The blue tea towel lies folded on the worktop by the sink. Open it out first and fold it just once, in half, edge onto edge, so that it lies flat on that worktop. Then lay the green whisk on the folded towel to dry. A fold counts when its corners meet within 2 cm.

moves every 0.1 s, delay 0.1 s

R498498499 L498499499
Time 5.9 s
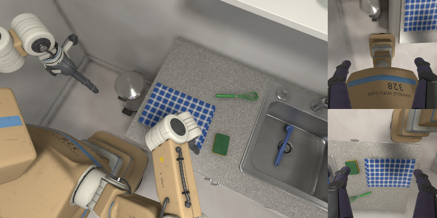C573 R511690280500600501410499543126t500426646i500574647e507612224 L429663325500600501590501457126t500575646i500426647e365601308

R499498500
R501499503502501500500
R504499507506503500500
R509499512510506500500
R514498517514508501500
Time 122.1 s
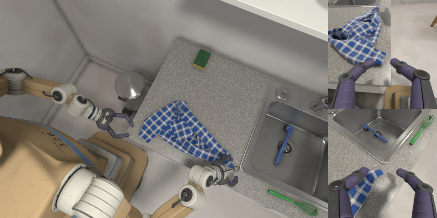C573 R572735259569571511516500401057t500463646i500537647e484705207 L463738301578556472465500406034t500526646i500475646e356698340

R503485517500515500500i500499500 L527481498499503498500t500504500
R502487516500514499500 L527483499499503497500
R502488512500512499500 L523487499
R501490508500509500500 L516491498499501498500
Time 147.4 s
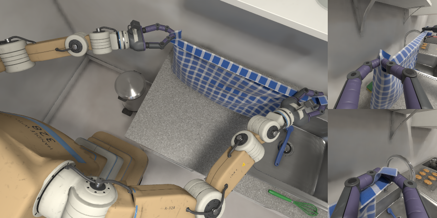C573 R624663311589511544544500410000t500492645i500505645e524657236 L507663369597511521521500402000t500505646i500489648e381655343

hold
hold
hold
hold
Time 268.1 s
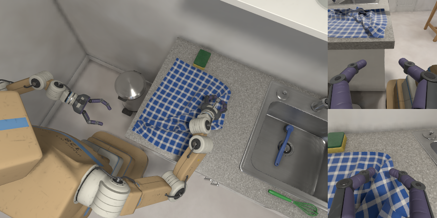C573 R564743335551557565579500438033t500475646i500524646e508728243 L431753321582546465461500408066t500542646i500459647e321731341

R480498462500503500500t500495500i500506500
R483498468499502500500t500492500i500508500
R487499477499502501500t500496500
R492500488
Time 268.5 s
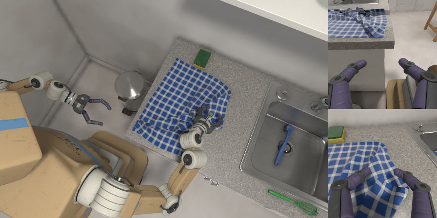C573 R557743320554557562576499435051t500466646i500533646e502732229 L431753321582546465461500408066t500542646i500459647e321731341

hold
R499499499500500500500
hold
hold
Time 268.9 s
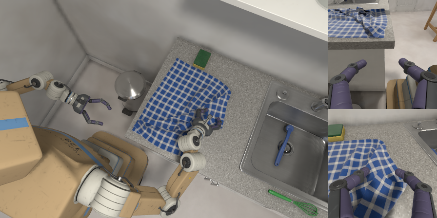C573 R556743319554557562576500435052t500465646i500534646e502732228 L431753321582546465461500408066t500542646i500459647e321731341

R496511495500496500500t500504500i500496500
R495523491501492500500t500504499i500495499
R496529491501493499500t500504500i500496500
R497527495t500503500i500496500
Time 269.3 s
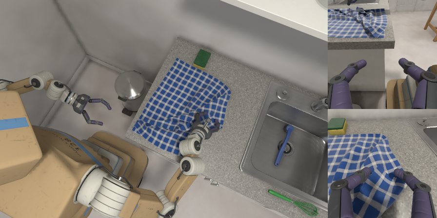C573 R555749317549557566580500440045t500469646i500531646e499733224 L431753321582546465461500408066t500542646i500459647e321731341

R498518498500499500500t500507499i500490499
Rt500502500i500497500
Rt500499500i500502500
Ri500505501
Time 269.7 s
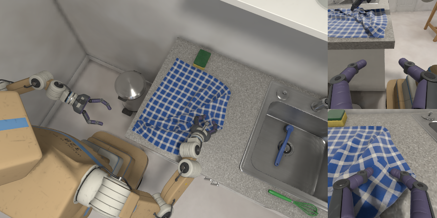C573 R555756316548557567581500441035t500473646i500525646e495735221 L431753321582546465461500408066t500542646i500459647e321731341

hold
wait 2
R498499500
hold
R499500499
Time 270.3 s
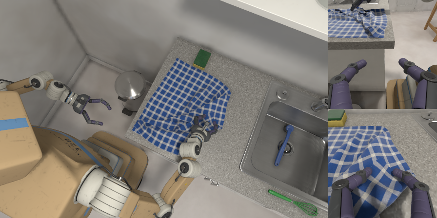C573 R555756316548557567581500441042t500471646i500529647e495735221 L431753321582546465461500408066t500542646i500459647e321731341

hold
hold
R499499500
hold
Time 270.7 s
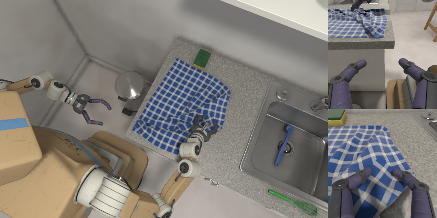C573 R555757316548557567581500441042t500471646i500529647e495735221 L431753321582546465461500408066t500542646i500459647e321731341

R498500500
hold
R499500499
hold
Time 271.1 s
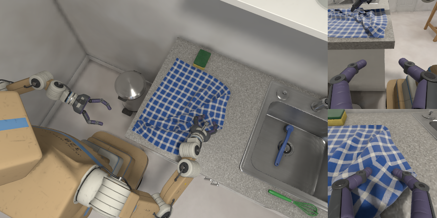C573 R555757316548557567581500441042t500471646i500529647e494735221 L431753321582546465461500408066t500542646i500459647e321731341

hold
hold
R499498497t500499501
R500498494
R500499493
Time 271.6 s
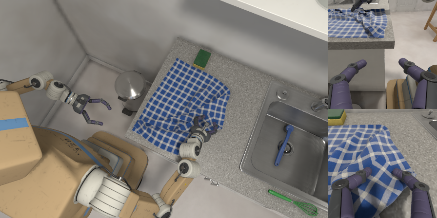C573 R555757315548557567581500441043t500470646i500529647e494735221 L431753321582546465461500408066t500542646i500459647e321731341

hold
hold
R499499500t500501499
R499500500
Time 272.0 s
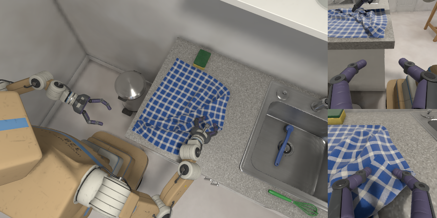C573 R555758314548557567581500441043t500470647i500529647e494735219 L431753321582546465461500408066t500542646i500459647e321731341

hold
R499499499
R499499499
Rt500502500i500497500
Rt500505499i500492498
Rt500501500i500497500
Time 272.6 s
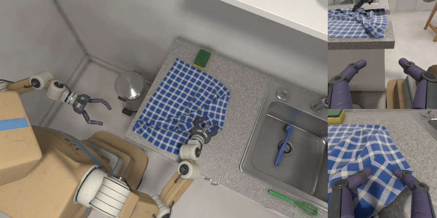C573 R556758314548557567581500441042t500470646i500529647e494735219 L431753321582546465461500408066t500542646i500459647e321731341

R499499499t500505499i500493498
Rt500508499i500490498
R499500500t500509498i500489497
Rt500505499i500494499
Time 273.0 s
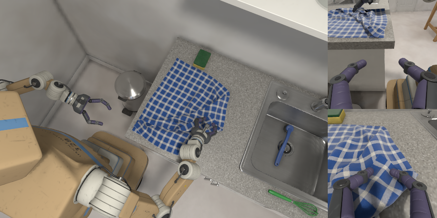C573 R556758314548557567581500441024t500478645i500518645e494735219 L431753321582546465461500408066t500542646i500459647e321731341

hold
Rt500501501i500501502
R499499499t500500501i500502502
Ri500502501
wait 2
Ri500501501
Rt500500501i500501501
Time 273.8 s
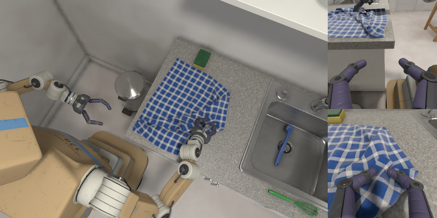C573 R555759314548557567581500441022t500480646i500518646e494735219 L431753321582546465461500408066t500542646i500459647e321731341

Rt500498501i500503501
Rt500497501i500505501
Rt500496500i500505500
Ri500504500
hold
Rt500502500i500496499
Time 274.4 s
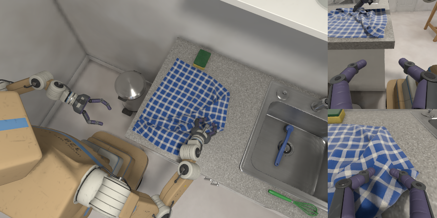C573 R556759314548557567581500441030t500477645i500523646e494735219 L431753321582546465461500408066t500542646i500459647e321731341

R498499500t500506499i500490498
Rt500500501i500499500
R499499499t500503499i500495499
Rt500507498i500491497
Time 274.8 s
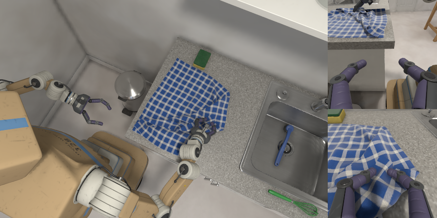C573 R555759314548557567581500441022t500480645i500518646e493735219 L431753321582546465461500408066t500542646i500459647e321731341

hold
Rt500507498i500492497
Rt500505499i500494499
Rt500504499i500495499
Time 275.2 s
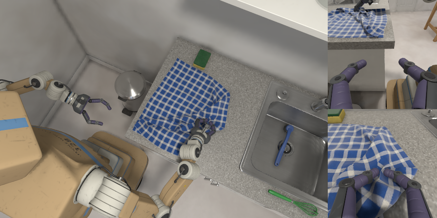C573 R555759314548557567581500441007t500486644i500509643e493735219 L431753321582546465461500408066t500542646i500459647e321731341

Rt500504500
R499499500t500502500i500499500
Rt500500501i500501502
Ri500502502
R499499499t500499501i500503502
Rt500502500i500497499
Rt500501500i500498499
Rt500504499i500494498
Rt500506498i500492497
